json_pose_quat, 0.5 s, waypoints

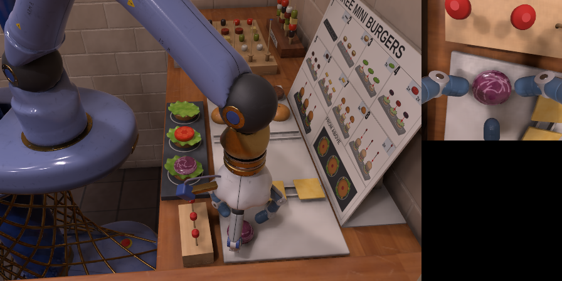R 499 -243 931, 0 0 -100, 14 99 0, 51, tips 0 -34 135, 29 17 135, -29 17 135. Base. Camera 494 -612 1435, -9 76 -65, 99 10 -2
{"arm": {"position": [0.499, -0.243, 0.931], "rotation": [0.001, 0.071, 0.998, 0.000], "gripper": 0.051, "thumb": [0.000, -0.034, 0.135], "index": [0.029, 0.017, 0.135], "middle": [-0.029, 0.017, 0.135]}, "base": [0.000, 0.000, 0.000]}

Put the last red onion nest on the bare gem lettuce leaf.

{"arm": {"position": [0.499, -0.243, 0.907], "rotation": [0.002, 0.070, 0.998, -0.001], "gripper": 0.052, "middle": [-0.030, 0.016, 0.135]}}
